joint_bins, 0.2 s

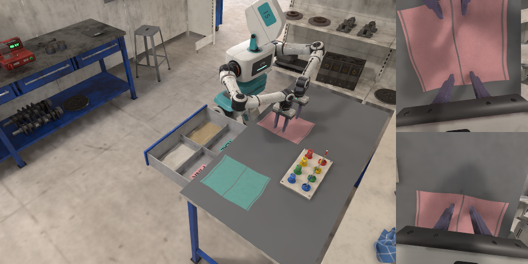R joints 88 36 -91 103 -92 88 -29, 446 -138 868, 0 0 -100, -99 -10 0, 48. L joints 106 16 -112 98 103 -71 -7, 428 36 868, 0 0 -100, -99 -10 0, 48. Torso joints 321. Base. Camera 1101 -1389 2052, -56 48 -67, 66 75 -2

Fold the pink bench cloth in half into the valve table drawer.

128 128 128 128 128 128 128 96 128 128 128 129 128 128 128 96 128 128 128 128
